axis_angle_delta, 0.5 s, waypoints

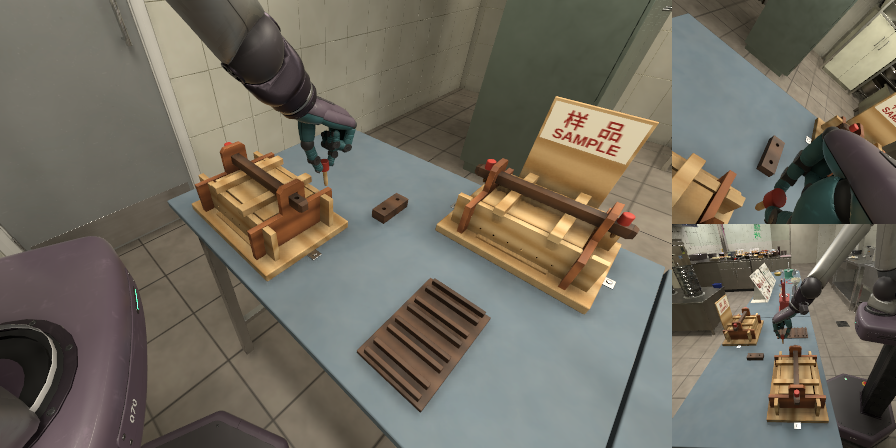R 461 280 185, 3 -2 -100, 95 31 3, 6, tips 15 30 124, 16 58 125, 7 45 63, -10 42 56, -22 41 51. Base. Camera 269 -184 487, 31 67 -67, 91 -41 0

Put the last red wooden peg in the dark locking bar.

position: -6.0 -0.4 1.3; rotation: 0.84 0.30 0.45 4.3; gripper: 0.0; thumb: 0.1 1.0 -0.2; index: 0.1 -0.8 -0.3; middle: 0.0 0.0 0.0; ring: 0.0 0.0 0.0; little: 0.1 0.0 0.0
base: 0.0 0.0 0.0
